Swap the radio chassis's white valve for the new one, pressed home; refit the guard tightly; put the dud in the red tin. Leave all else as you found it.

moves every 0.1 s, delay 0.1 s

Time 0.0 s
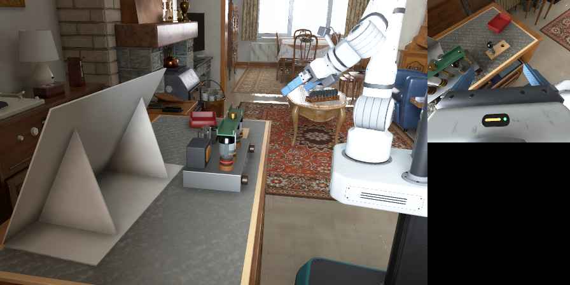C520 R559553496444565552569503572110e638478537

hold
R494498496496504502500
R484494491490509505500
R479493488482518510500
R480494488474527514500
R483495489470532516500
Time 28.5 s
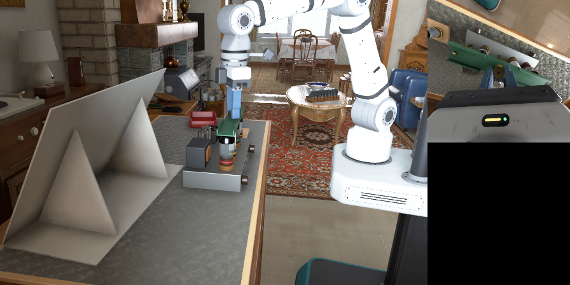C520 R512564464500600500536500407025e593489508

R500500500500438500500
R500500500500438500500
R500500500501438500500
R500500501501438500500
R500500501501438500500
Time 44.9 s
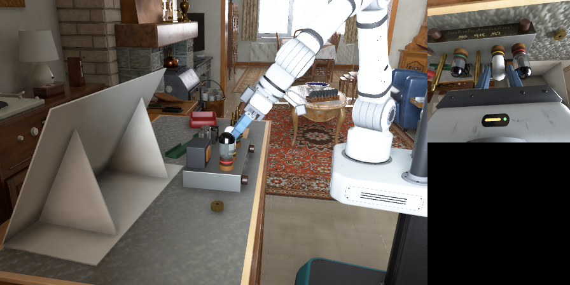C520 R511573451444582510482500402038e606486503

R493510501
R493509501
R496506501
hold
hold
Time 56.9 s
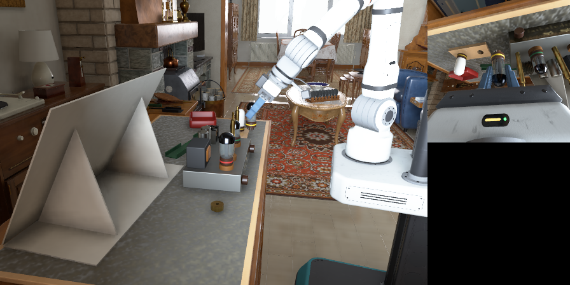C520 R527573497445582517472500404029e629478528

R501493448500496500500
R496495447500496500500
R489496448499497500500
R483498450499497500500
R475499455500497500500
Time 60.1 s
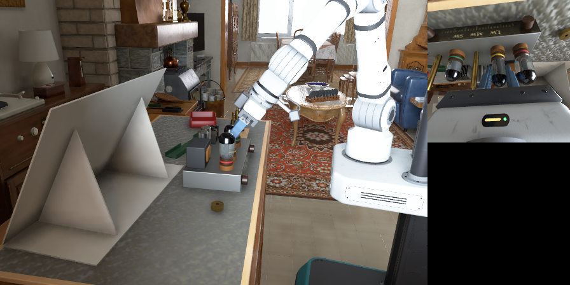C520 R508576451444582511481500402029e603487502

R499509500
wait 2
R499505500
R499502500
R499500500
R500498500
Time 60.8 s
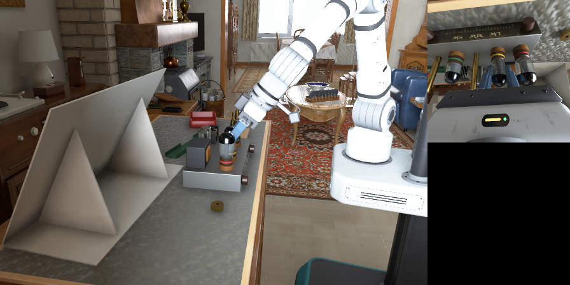C520 R508577451444582511482500402029e603487502

hold
R500498500
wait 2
R500498500500500500515
R500498500500500500509
hold
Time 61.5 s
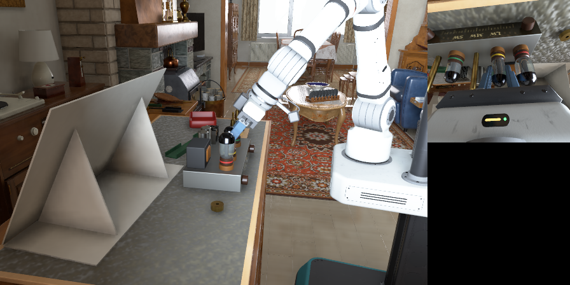C520 R508577451444582511482500402029e602487502

R500498500500500501500
hold
hold
R504495499
R511485498
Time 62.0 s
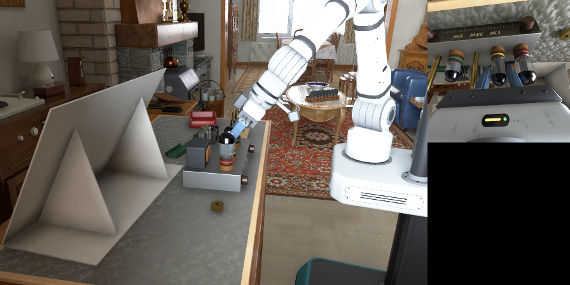C520 R508577451444582511482500402038e603487502

R516476497
R519471498
R514468504
R506464516
R494467530
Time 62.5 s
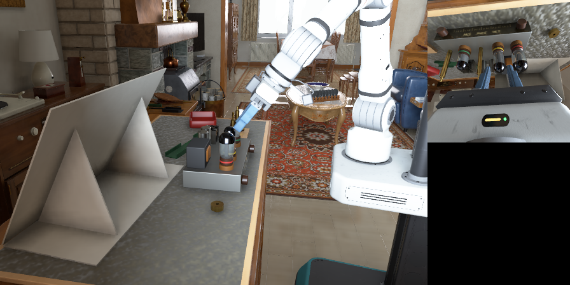C520 R515565451444582511482500402038e610484506

R483477540501499498500
R477489545504493495500
R476499547509483489500
R478506548512475484523
R478513547514469481500
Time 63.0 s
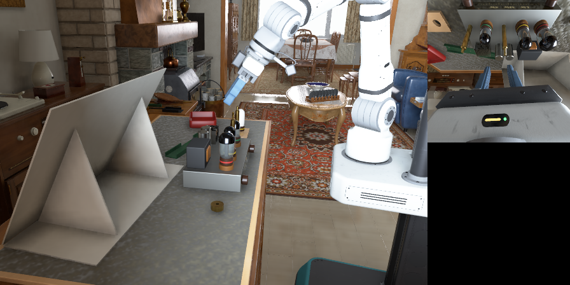C520 R508555471449586509493507400038e612481516

R479518546513465480500
R482523545510463480500
R484526544508462480500
R485528543506461481500
R486531541503463482500
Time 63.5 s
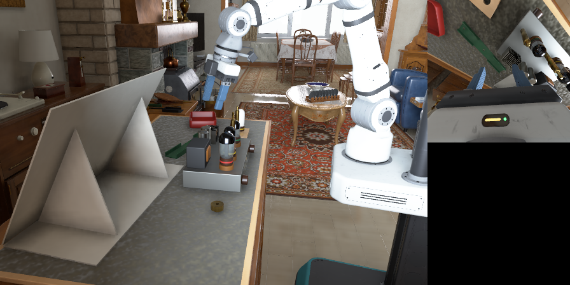C520 R497564495478597504557516419061e597485519

R487533540501468485500
R488532537500477490500
R489529533500488495500
R491524526500495498500
R493518519
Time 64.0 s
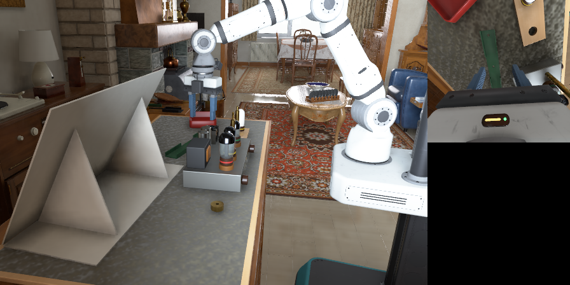C520 R491581515500600500590500456061e579494525

R496512511
R499506506
R500502502
R500500501
hold
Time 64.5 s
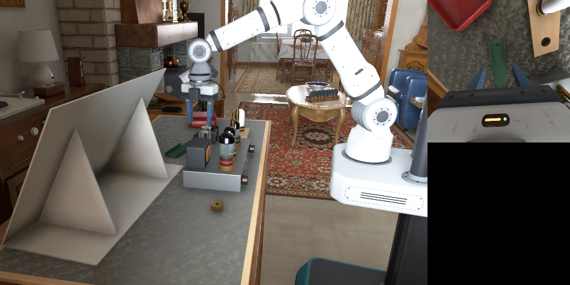C520 R489587521500600500590500457061e576496527

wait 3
R500508500
R500517500
R500520500
R500517499
R500514499
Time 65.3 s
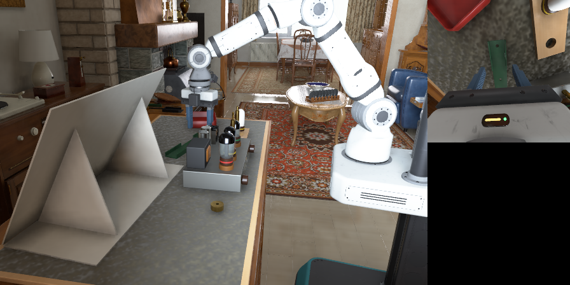C520 R488592521500600500590500457061e574497527

R500512500
R500509500
R500508500
R500505500
hold
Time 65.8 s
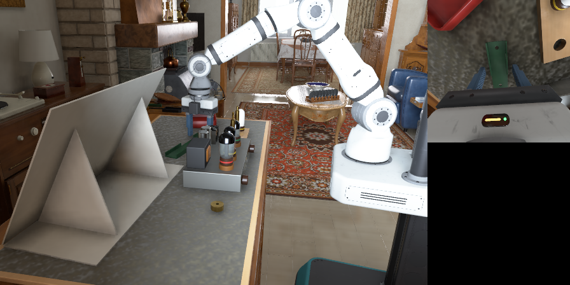C520 R489598520500600500590500457061e572499527

hold
R501500500500500500470
hold
hold
hold
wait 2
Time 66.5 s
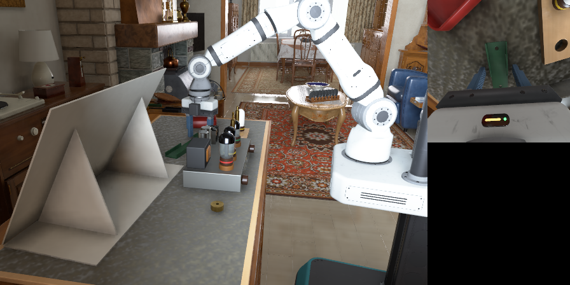C520 R489599520500600500590500457061e572499527

hold
hold
hold
hold
R500494500
R500485500
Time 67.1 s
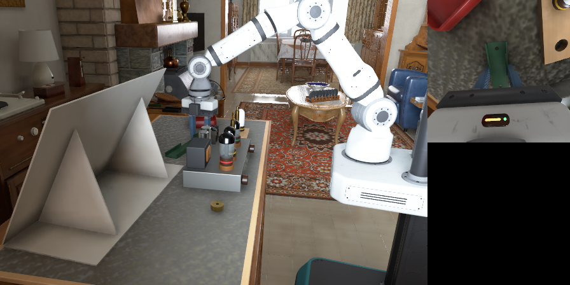C520 R489599520500600500590500457039e572499527

R500480500
R500482500
R500488500
hold
hold
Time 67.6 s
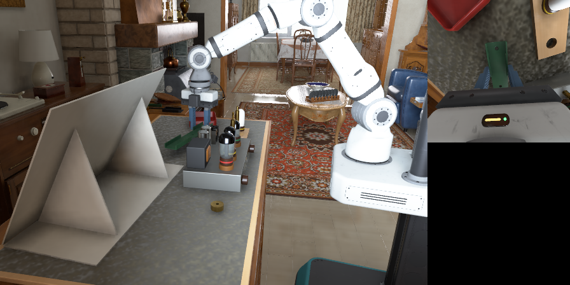C520 R489591520500600500590500457039e575497527

hold
R502487497
R505473492500499500500
R510461483500496501500
R515457475500494500500
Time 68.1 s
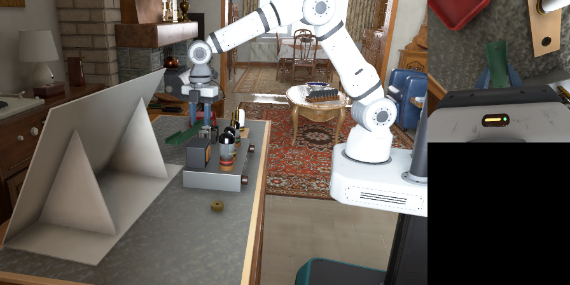C520 R489586519500600500590500457039e577496526

R519458468500493500500
R522461464500493500500
R524465461500492500500
R525469459500492500500
R526475456500492500500
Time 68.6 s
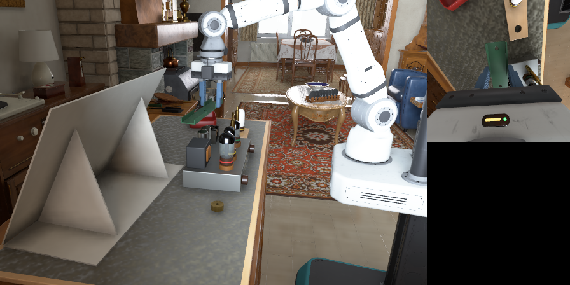C520 R499565502499600501595501469039e589489521

R527481455500492500500
R525489459500494499500
R521495465499496499500
R515501474499498500500
R510502483
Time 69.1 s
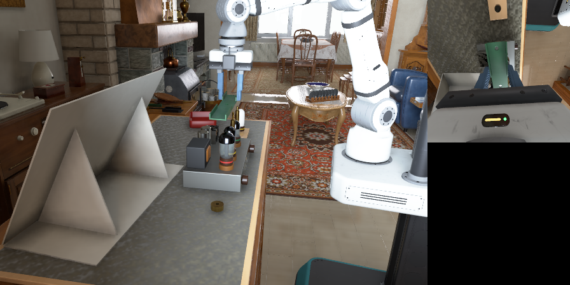C520 R512557481500600501598501481039e597486516

R505502491
R502501496
hold
hold
R500499500
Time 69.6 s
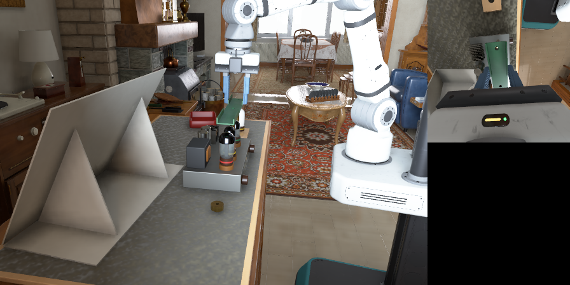C520 R515558476499600501598501481039e599485514

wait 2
R501505500
R501511500500499500500
R500513500
R500511500
R500510500
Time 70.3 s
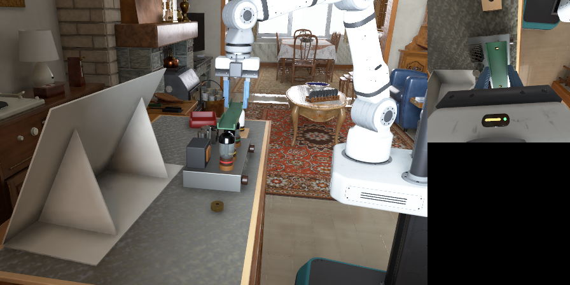C520 R515561476499600501598501482039e598486514

R501509500
R500506500
hold
hold
R500501500500500500515
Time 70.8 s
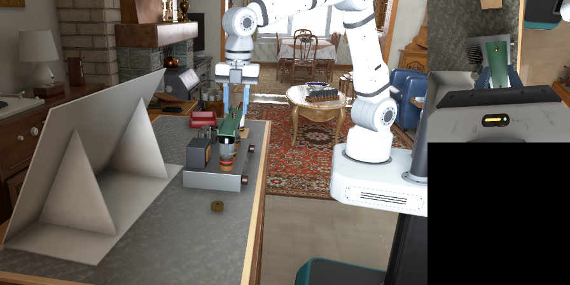C520 R515565476499600501598501482039e598486514

hold
hold
hold
R500498500
R500489497
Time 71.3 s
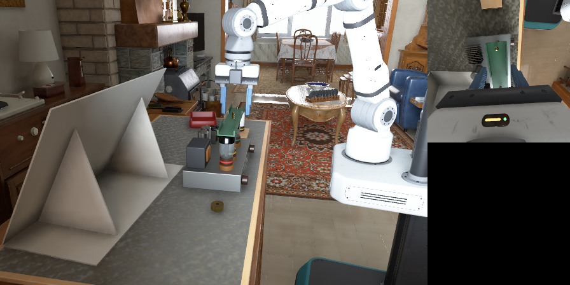C520 R515565476499600501598501482054e598486514

R499479492
R496473478500502500500
R493474464500505500500
R491479454500508500500
R491484450500511500492
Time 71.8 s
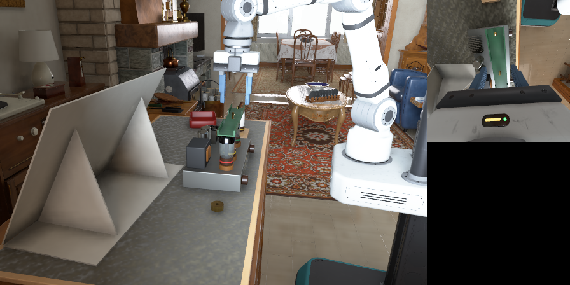C520 R513555468499600501598501479054e596487510

R491491447499513500500
R490498446499513500500
R490505446499513500500
R490511448499514500500
R490518449499514500500
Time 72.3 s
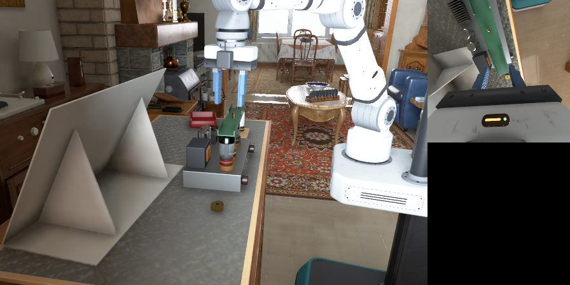C520 R508551440499600501591501458046e584499494

R491525452499514500500
R492531456500513500500
R493536460500513500500
R493541466499513500500
R494544472499512500500
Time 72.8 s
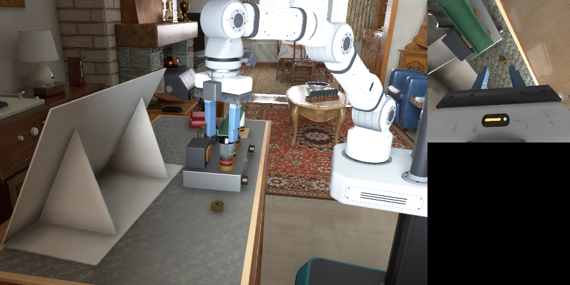C520 R504565416500600501578501437046e573520477

R496541481499508501500
R498537487499505501500
R499526494
R499518498
R500510500500500500500
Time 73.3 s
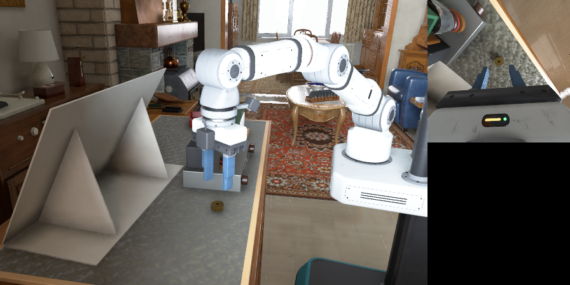C520 R502585407500600500568500427046e570530471

R500504500
R500501500
hold
hold
hold
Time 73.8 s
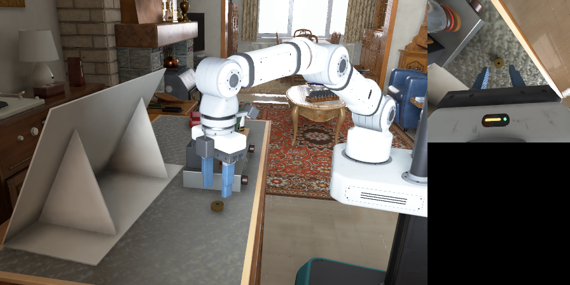C520 R502588407500600500568500427046e570530471

hold
R500508500
R500516501
R500519501
R500516500
R501513500
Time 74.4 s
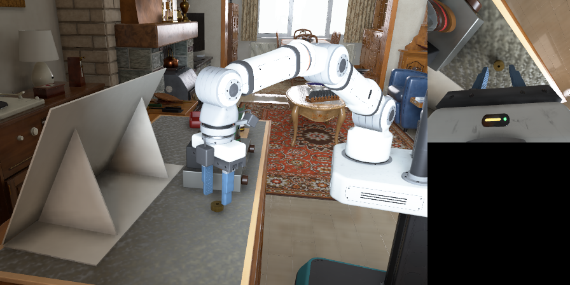C520 R502592407500600500568500427046e570530471

R500511500
R500509500
R500509500
R500506500
hold
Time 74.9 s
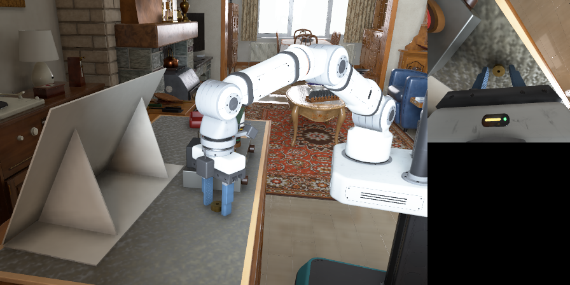C520 R502599407500600500568500427046e569531470

hold
R500500500500500500471
hold
hold
hold
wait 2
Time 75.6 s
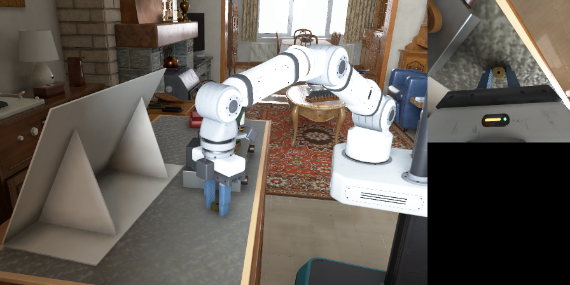C520 R502600407500600500568500427027e569531470

hold
hold
R500494500
R500485500
R501480500500500500490
R501483501
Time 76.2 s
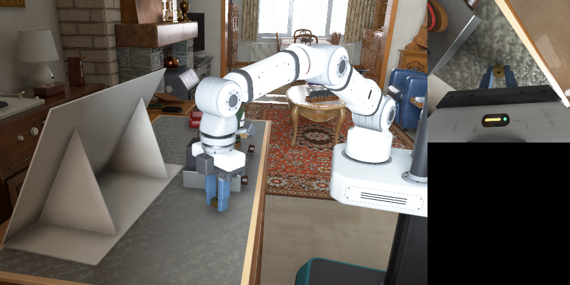C520 R502596407500600500568500427025e570531470

R500489500
hold
R500499500
hold
hold
hold
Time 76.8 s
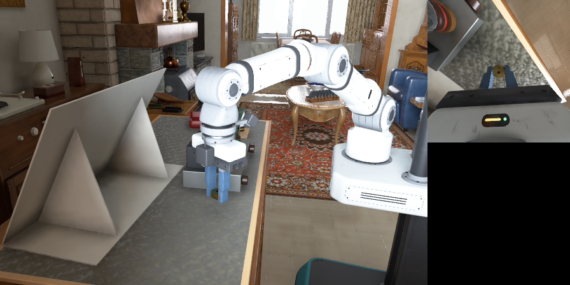C520 R502592407500600500568500427025e570530471

hold
R501487503500497500500
R501473505500492500500
R502461510500479500500
R503459515500467500500
R504460519500458499500
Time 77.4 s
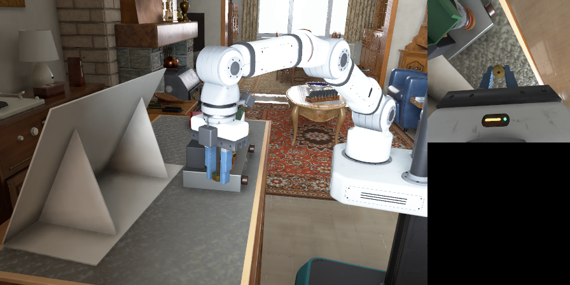C520 R502581410500600500582500443025e571527472

R504463521501454499500
R504466522501452500500
R505468524501452500500
R506470528500452500500
R505474531500451500500
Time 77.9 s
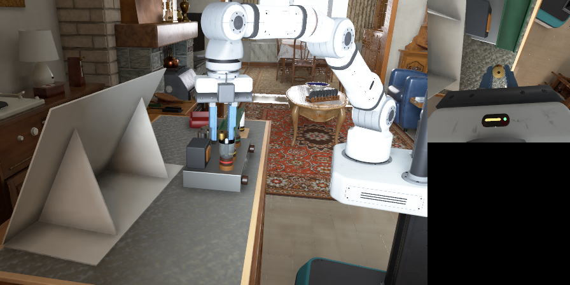C520 R505562421500600500597500523025e575515480

R506479534501451500500
R507483536501452500500
R507489538501452499500
R507494540501452499500
R507501540500452500500
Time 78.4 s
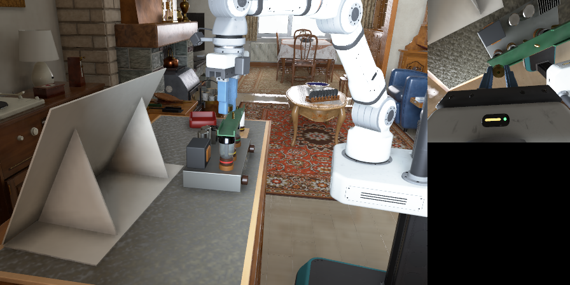C520 R508554438500600500553500585025e582501493

R508505540500454500500
R507508539501462500500
R506510536501472500500
R505509527500484500500
R504506518500493500500
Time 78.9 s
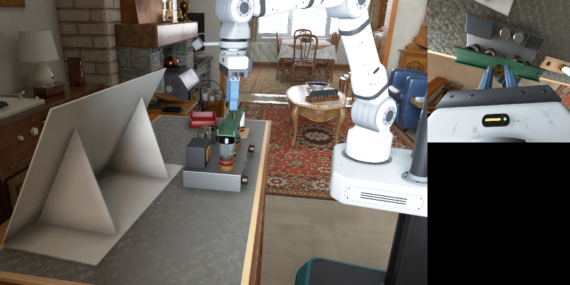C520 R511557460500600500480500598025e591491505

R502503510
R501501505
hold
R500500500
hold
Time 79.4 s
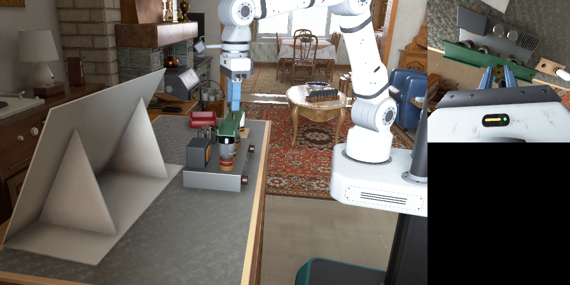C520 R512559464500600500477500597025e594489508

hold
hold
R501504500
R502508500
R501509500
R500508500500499500500
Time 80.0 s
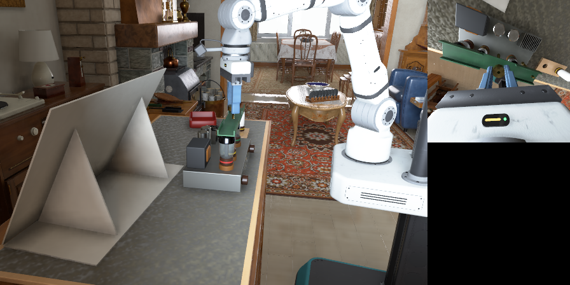C520 R513561464500600500477500597025e593489508

R500509501
R500508501
R500504500
hold
hold
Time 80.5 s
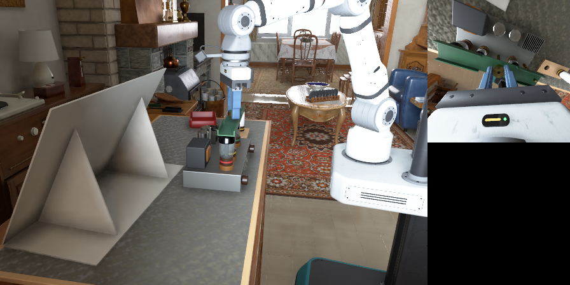C520 R513564464500600500476500597025e593489508

R500502500500525500500
R500502500500550500500
R500502500500561500500
R500502500500561501500
R500502501500562501500
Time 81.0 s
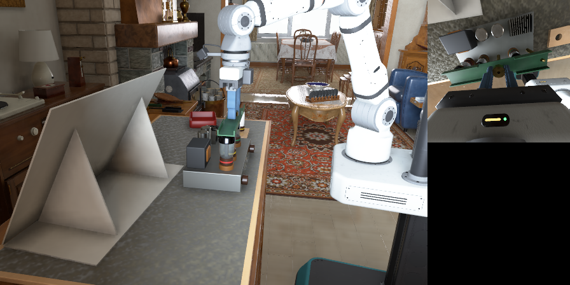C520 R513564463500600500541500591025e593489508

R500502501500562500500
R500502501500562500500
R500502501500562501500
R500502501500562501500
R501502501500562501500
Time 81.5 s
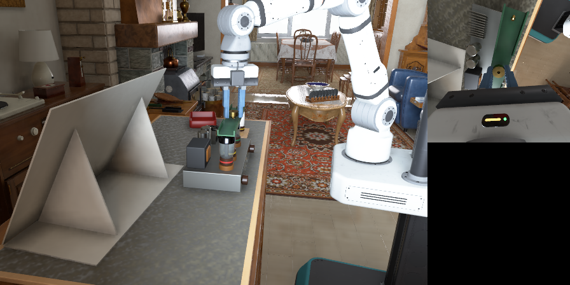C520 R513564463500600500600500504025e593489508

R501502501500562501500
R501502501500562501500
R501502501500562501500
R502502501500562501500
R502502501500562501500
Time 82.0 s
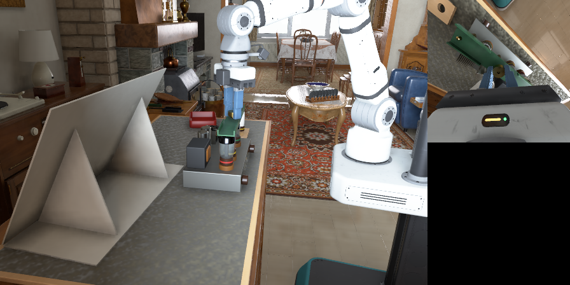C520 R512564463500600500548500412025e593489508

R502502501500562500500
R502502501500562500500
R502502500500562500500
R502502500499562501500
R502502500499562501500
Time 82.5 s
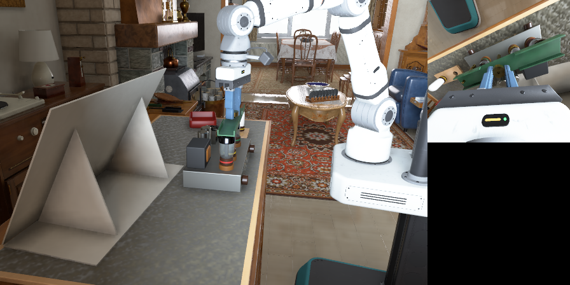C520 R512564464500600500443500418025e593489508

R502502500500562500500
R502502499500562500500
R501502499499562501500
R501502499499562501500
R501502499499562501500
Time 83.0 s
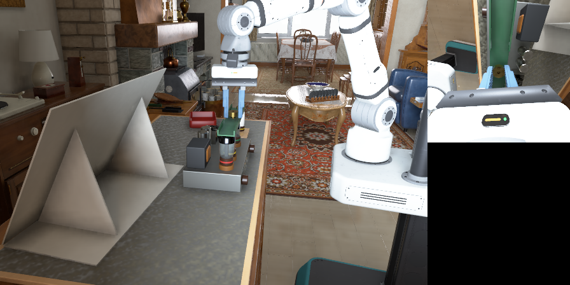C520 R513564464500600500401500514025e593489508

R501502499500558501500
R500502499500538500500
hold
hold
hold
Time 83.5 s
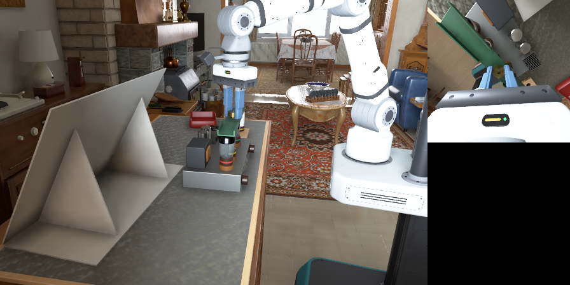C520 R513564464500600500431500572025e593489508

R500502500500500500514
R500502500500496500512
R500502500500475500500
R500500500500453500500
R501499500500442500500
R500499500500440500500
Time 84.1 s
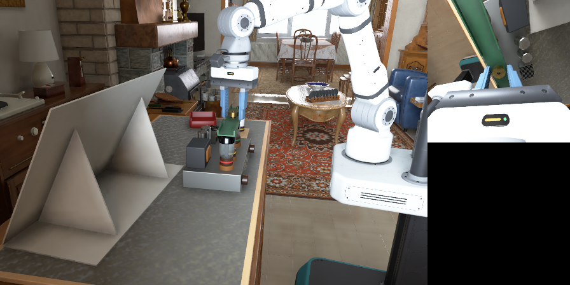C520 R513565464500600500406500535037e593489508

R500499500500439500500
R500500500500439500500
R500500500501439499500
R500500500501439499500
R500500500500439500500
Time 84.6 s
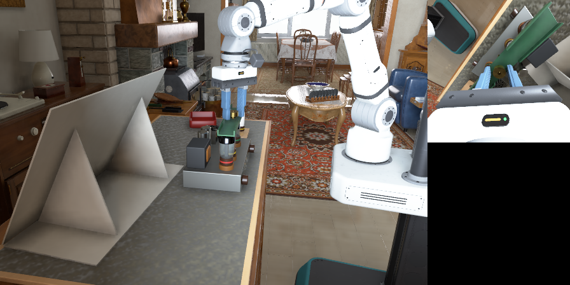C520 R513565464500600500426500432037e593489508

R500499500500439500500
R501499500500439500500
R500500499501439499500
R500500500501440499500
R500500500500440500500
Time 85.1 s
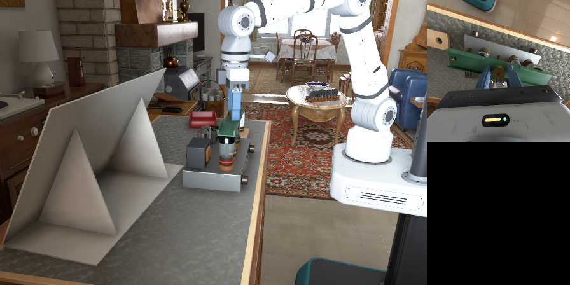C520 R513564464500600500516500401037e593489508

R500499500500439500500
R500499501500439500500
R500500500501439500500
R500500500501439500500
R501499500501439500500
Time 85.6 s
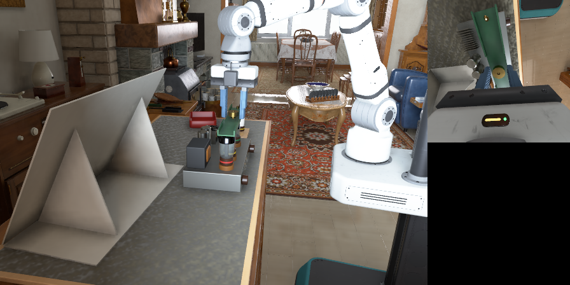C520 R513564464500600500598500480037e593489508

R500500500500439499500
R500500500500439499500
R500500500500440500500
R500499500500440500500
R500499500500439500500
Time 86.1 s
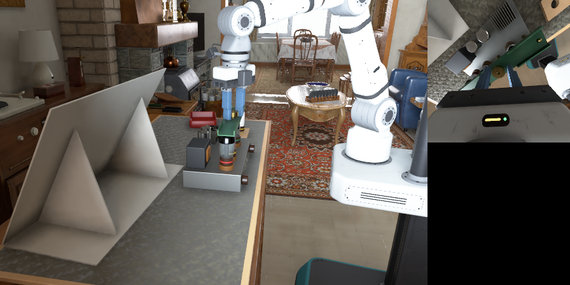C520 R513564464500600500563500578037e593489508

R500500500501439500500
R500500500501443500480
R501499500500462500500
R500500500500486500500
R500500500500519500500
